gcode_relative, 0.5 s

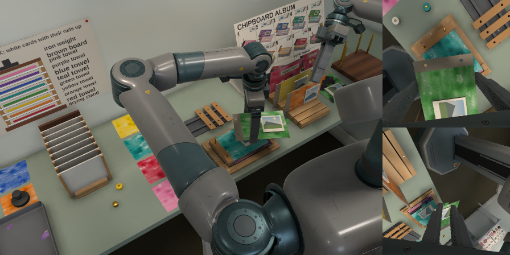R 533 -240 223, -45 55 -70, -76 19 63, 16. L 504 -4 134, -1 0 -100, 95 -31 -1, 119. Camera -183 380 966, 66 -18 -73, -33 -94 -7

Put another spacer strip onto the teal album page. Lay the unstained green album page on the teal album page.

T1 G91 G1 X91.3 Y-5.5 Z-36.2 A-23.8 B-21.5 C28.0 S16.1
T2 G91 G1 X18.6 Y25.6 Z-46.4 A0.0 B-0.1 C22.2 S112.9
